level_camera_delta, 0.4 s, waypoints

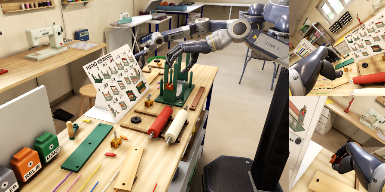R -45 523 1365, -7 98 -19, -93 0 36, 21, tips 15 29 124, 21 66 125, 4 66 125, -13 61 122, -28 63 109. L 122 289 781, -42 90 6, 89 43 -14, 42, tips 15 -18 124, 21 -75 125, 4 -75 125, -13 -76 122, -27 -78 109. Base. Camera 600, 0 47 88, 100 0 0

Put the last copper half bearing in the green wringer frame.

R532383544501553499485t500513496i500492498m500496499r501498500l500500500 L501500500500500500501t500500500i500500500m500500500r500500500l500500500 B500500500
